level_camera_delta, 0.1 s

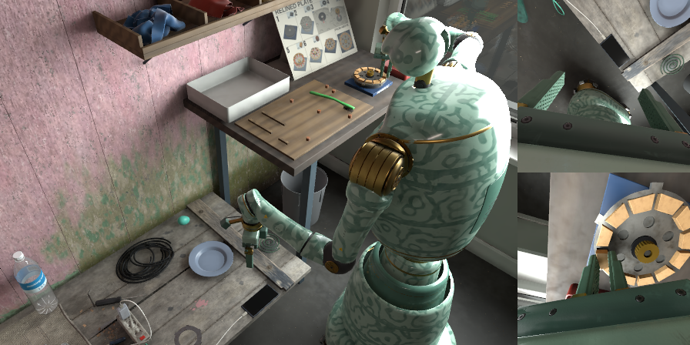R 515 868 1606, 1 100 0, -96 1 28, 15. L -23 1116 896, 0 100 0, 16 0 99, 110. Base. Camera 1746, 0 66 75, 100 0 0

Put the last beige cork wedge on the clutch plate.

R499504498500500500493 L500500500 B500500500
